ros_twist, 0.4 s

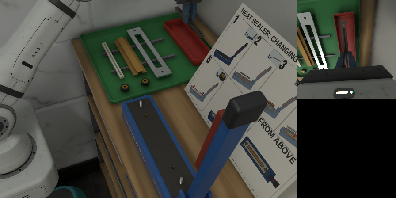R 726 135 109, 0 -1 -100, 99 -10 0, 13. Base. Camera 157 -687 717, 32 63 -70, 89 -46 -1

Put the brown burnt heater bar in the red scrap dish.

twist: {linear: {x: 0.011, y: 0.011, z: -0.080}, angular: {x: 0.00, y: 0.00, z: 0.00}}
gripper: {position: 0.000}
cmd_vel: {linear: {x: 0.000, y: 0.000}, angular: {z: 0.000}}
